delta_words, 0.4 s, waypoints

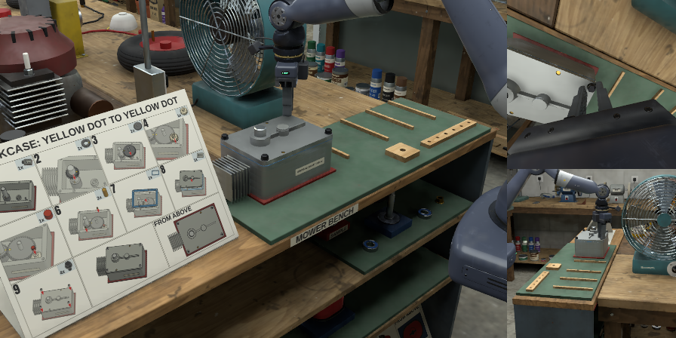R 80 525 1268, 2 100 0, 16 -1 99, 20. Base. Camera 653, 0 48 88, 100 0 0

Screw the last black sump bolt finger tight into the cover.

R right 0 tipaway 0 close 9 B500500500
